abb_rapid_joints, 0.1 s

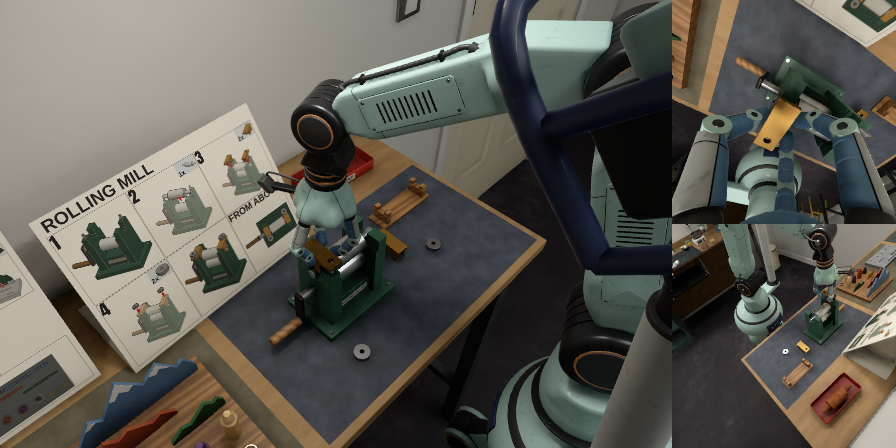R joints -12 0 110 0 59 112, 384 90 182, 2 4 -100, -17 -98 -4, 25, tips 0 -27 147, 14 11 144, -13 11 144. Torso joints 241. Base. Camera 47 519 820, 40 -56 -73, -81 -59 0
MoveAbsJ [-12.2,0.3,109.6,0.0,59.3,112.0], vmax, fine, tool0;
g_MoveTo 25.0;
Set_thumb [0.0,-26.6,147.2];
Set_index [14.2,11.0,143.8];
Set_middle [-12.7,11.1,144.1];
Set_torso [241.4];
Set_base [0.0,0.0,0.0];

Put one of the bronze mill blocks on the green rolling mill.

MoveAbsJ [-12.1,0.6,110.1,0.1,58.5,111.9], vmax, fine, tool0;
g_MoveTo 10.5;
Set_thumb [0.0,-12.7,141.6];
Set_index [11.2,3.4,141.0];
Set_middle [-9.8,1.1,141.1];
Set_base [-0.2,-0.1,0.0];
